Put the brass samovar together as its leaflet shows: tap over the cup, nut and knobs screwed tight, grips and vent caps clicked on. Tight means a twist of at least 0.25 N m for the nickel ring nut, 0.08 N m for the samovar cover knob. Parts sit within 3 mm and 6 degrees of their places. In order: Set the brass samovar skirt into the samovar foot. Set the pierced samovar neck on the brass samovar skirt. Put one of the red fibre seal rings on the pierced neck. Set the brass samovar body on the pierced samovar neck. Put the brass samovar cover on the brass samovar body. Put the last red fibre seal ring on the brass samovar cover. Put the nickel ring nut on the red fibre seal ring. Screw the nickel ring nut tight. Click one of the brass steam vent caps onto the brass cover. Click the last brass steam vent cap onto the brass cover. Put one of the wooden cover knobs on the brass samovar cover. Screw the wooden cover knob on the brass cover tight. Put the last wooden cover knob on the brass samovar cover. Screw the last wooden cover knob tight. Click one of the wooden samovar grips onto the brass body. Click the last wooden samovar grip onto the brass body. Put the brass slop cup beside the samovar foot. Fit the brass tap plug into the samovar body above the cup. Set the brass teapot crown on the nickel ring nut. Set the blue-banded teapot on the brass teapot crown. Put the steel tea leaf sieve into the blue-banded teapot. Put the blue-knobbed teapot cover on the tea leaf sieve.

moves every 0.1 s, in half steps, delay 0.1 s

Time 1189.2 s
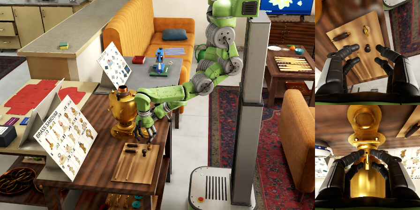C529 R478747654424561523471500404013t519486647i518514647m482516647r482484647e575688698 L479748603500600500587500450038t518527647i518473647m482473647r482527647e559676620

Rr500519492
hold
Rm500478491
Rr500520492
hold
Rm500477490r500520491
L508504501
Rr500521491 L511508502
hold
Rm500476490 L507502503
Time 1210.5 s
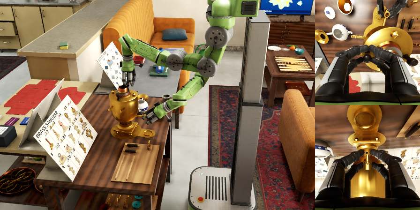C529 R478747654424561523471500404013t519486647i518514647m482516647r482485647e575687698 L454702679500600500465500406000t518509643i518496642m482483646r482517647e529653647

Le456544514
hold
L512498500
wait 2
L512498498
hold
L510498498t500501500i500498500m500510496r500490495
Lt500507502i500490503m500502499r500498498
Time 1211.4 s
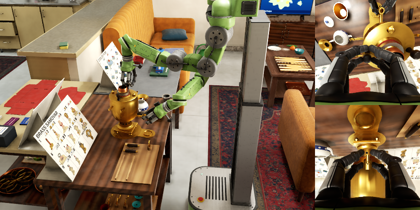C529 R478747654424561523471500404013t519486647i518514647m482516647r482485647e575687698 L454702678501600500461500408000t518510643i518495642m482483646r482517646e529653647

L510496498t500512503i500483505m500496500r500504500
L510492498500498502500t500512503i500484505m500495501r500506501
L511490504500464502500i500490502m500495500r500506500
L512494512500420500500r500506500
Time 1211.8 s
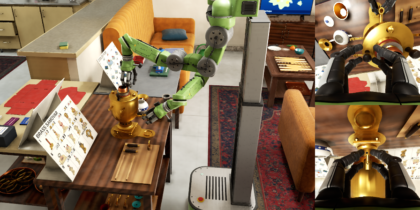C529 R478747654424561523471500404013t519486647i518514647m482516647r482485647e575687698 L454701679500600500471500404028t518522647i518479647m482478647r482522647e529652647

L509498517500396500500m500499500r500503500
L507500517500392500500r500500501
L505500515500392500500r500499500
L502500512500390500500
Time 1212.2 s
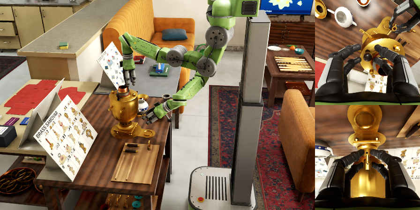C529 R478747654424561523471500404013t519486647i518514647m482516647r482485647e575687698 L454700682501600500549499413030t518523647i518477647m482477646r482524647e529646649

L498500511500390502500
L495500509500390502500
L495498507500392502500
L492494503500392502500
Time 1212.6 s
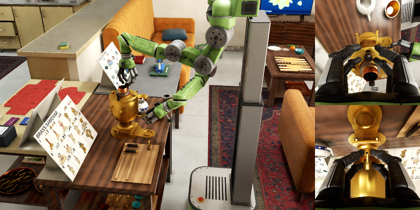C529 R478747654424561523471500404013t519486647i518514647m482516647r482485647e575687698 L451701684501600500597499477030t518523647i518477647m482477646r482523646e526640650

L492490499500390502500
L489484498503390504500
L489482494503390506500
L488476492501394508500t500498500i500501500m500501500r500499500
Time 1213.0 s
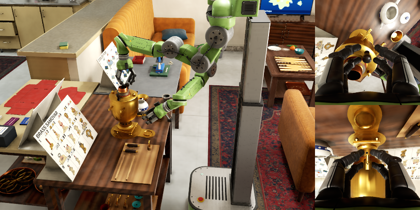C529 R478747654424561523471500404013t519486647i518514647m482516647r482485647e575687698 L448702684503600499583498556030t518523647i518477647m482477646r482523646e523637651

L493476495501428508500t500494500i500505500m500505500r500495500
L496480501503472508500
L500484502t500494500i500505500m500504500r500495500
L501480504t500495500i500505500m500499500r500495500
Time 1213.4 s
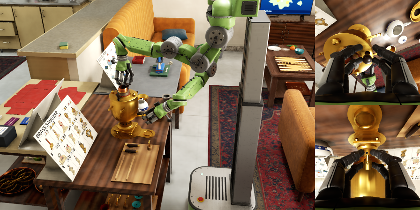C529 R478747654424561523471500404013t519486647i518514647m482516647r482485647e575687698 L447703683502600499560500580019t518517647i518482647m482482646r482519647e522637650

Lt500498499i500502499m500502499r500498499
L502478502503504508500t500497498i500506498m500507498r500493498
L507480505503538506500t500494497i500510496m500513496r500488496
L514484510505582503500t500492497i500512496m500515495r500485495
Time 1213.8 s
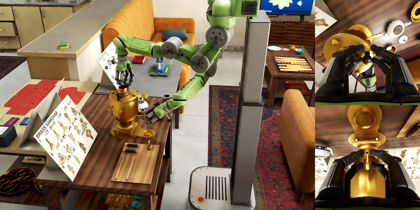C529 R478747654424561523471500404013t519486647i518514647m482516647r482485647e575687698 L447704683502600498569500573008t518512645i518488645m482482646r482518646e523638651

L518486511505606503500
L520486509505610503500t500498499i500504498
L521486505505612503500
L523486502505612503500r500487495
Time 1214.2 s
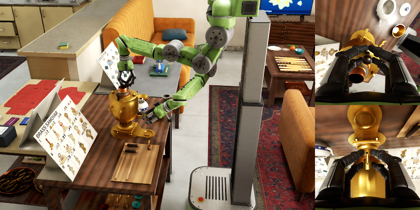C529 R478747654424561523471500404013t519486647i518514647m482516647r482485647e575687698 L450704684502600499600498501000t518508643i518495642m482482646r482517646e525643650

L522486498502612502500
L521488494502612502500
L519490493502610502500
L518492489500610502500
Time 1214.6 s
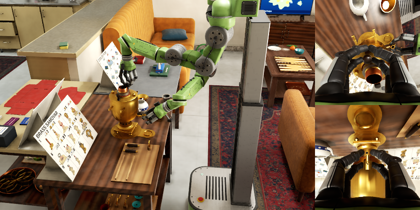C529 R478747654424561523471500404013t519486647i518514647m482515647r482485647e575687698 L453703683500600500568500426000t518508643i518495642m482483646r482518647e529648649

L518496487500610500500
L514496486500610500500
L511498484500608500500
L509496482498606500500
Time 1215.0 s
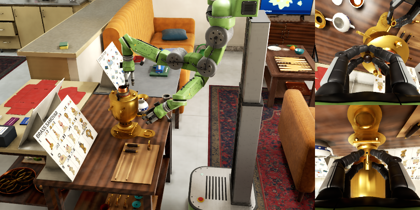C529 R478747654424561523471500404013t519486647i518514647m482516647r482485647e575687698 L454702680500600501492501400000t518508643i518495642m482483646r482518647e530652647

L508498487498572500500r500486494
L507498495500528500500
hold
L510498498
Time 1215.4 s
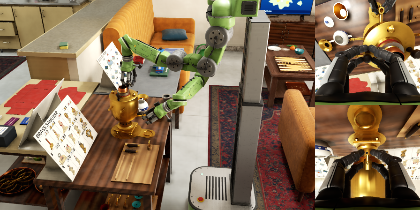C529 R478747654424561523471500404013t519486647i518514647m482516647r482485647e575687698 L454702678501600500460500408000t518508643i518495642m482483646r482518647e529653647

L510500498500500500500
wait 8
Lt500499500i500500499m500512495r500488495
L510498498t500505501i500494502m500506497r500494497
L510494498t500512503i500486504m500498500r500502500
L510490500500492502500t500514503i500484504m500494500r500505500
L511490506500454502500r500506501
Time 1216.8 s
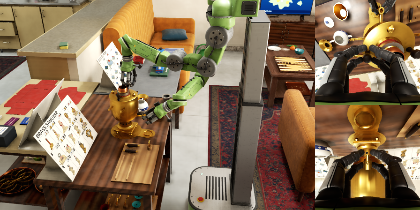C529 R478747654424561523471500404013t519486647i518514647m482516647r482485647e575687698 L454701678501600500461500408015t518516646i518486645m482481646r482519646e529653647

L512496512500414500500r500504500
L509498517500394500500
L507500517500390500500
L505500515500390500500
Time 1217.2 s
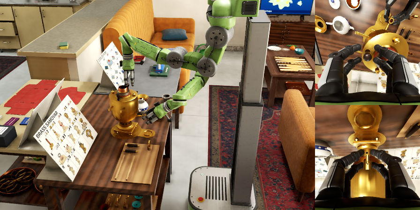C529 R478747654424561523471500404013t519486647i518514647m482516647r482485647e575687698 L454700681500600500524500403030t518523647i518477646m482477646r482523646e529647648

L500500512500390500500
L498500511500390500500
L497500509500392502500
L495498505500392502500
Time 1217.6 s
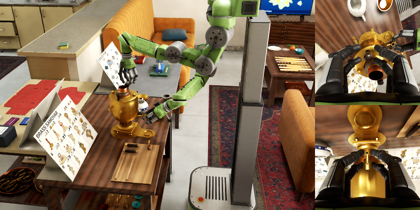C529 R478747654424561523471500404013t519486647i518514647m482516647r482485647e575687698 L452700684501600500588499452030t518523647i518477646m482477646r482523646e527641650

L492494501500390502500
L490488500501390504500
L489484498501392506500
Rr500535481 L489480494501390506500
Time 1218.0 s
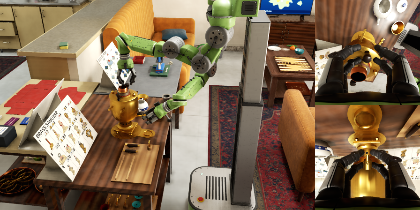C529 R478747654424561523471500404013t519486647i518514647m482516647r482485647e575687698 L449702684502600499595498532030t518523647i518477646m482477646r482523646e524637651

L488476492503398508500t500497500i500502500m500502500r500498500
L493478495503436508500t500495500i500504500m500507500r500492500
L498482500t500495500m500509500r500496500
L501482504t500495500i500504500m500504500r500495500
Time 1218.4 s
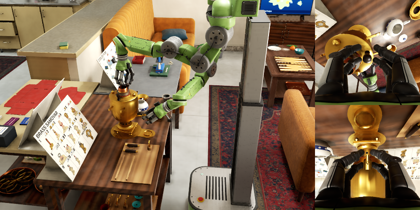C529 R478747654424561523471500404013t519486647i518514647m482516647r482485647e575687698 L447703683502600499560499580024t518519647i518480646m482481646r482519646e522637650

L501480504t500495500i500504500m500498500r500500501
Lt500497500i500504500r500499500
Rr500535480 L503478504503508508500i500501500m500502500r500497499
L507480507505546505500t500496498i500505498m500508498r500492497
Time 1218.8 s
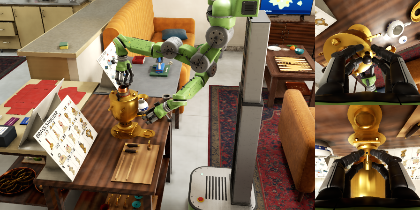C529 R478747654424561523471500404013t519486647i518514647m482516647r482485647e575687698 L447704683502600499561500579014t518514647i518484646m482481646r482519647e523637651

L514484510505588503500t500493497i500510496m500513496r500487495
L518484511505606503500t500492496i500512495m500516494r500485494
L520484509505610503500
L521484505505612503500r500486495
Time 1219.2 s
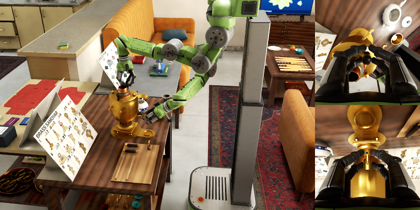C529 R478747654424561523471500404013t519486647i518514647m482516647r482485647e575687698 L449704684502600499596498528000t518507643i518493642m482482646r482517646e525642651

L521484503503612504500i500502499
L520484501503610504500
L522486496502610502500
L519488493502610502500
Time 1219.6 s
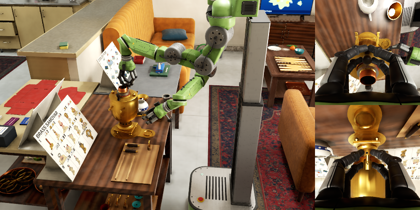C529 R478747654424561523471500404013t519486647i518514647m482515647r482485647e575687698 L452703683501600500585499448000t518507643i518494642m482482646r482518646e528647649

L518490489500610500500
L516494487500610500500
L512496486500610500500
L510496484500610500500
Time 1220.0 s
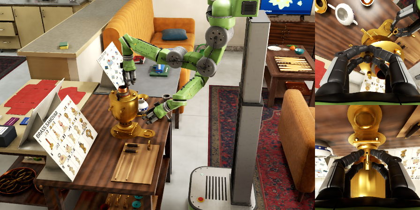C529 R478747654424561523471500404013t519486647i518514647m482515647r482485647e575687698 L454702681500600500519500402000t518507643i518494642m482483646r482518647e529651648

L508496485500602500500
L506496489500564502500
hold
hold
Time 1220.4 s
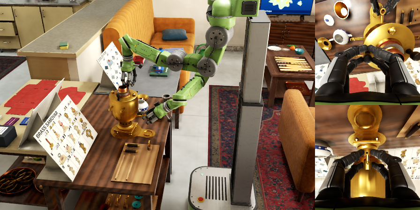C529 R478747654424561523471500404013t519486647i518514647m482516647r482485647e575687698 L454702678500600500460500408000t518507643i518494642m482483646r482518647e529654647

L510498498500500500500
hold
L510500498
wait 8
Lt500501500i500501500m500512496r500487495
L508498499t500507502i500493502m500504498r500495497
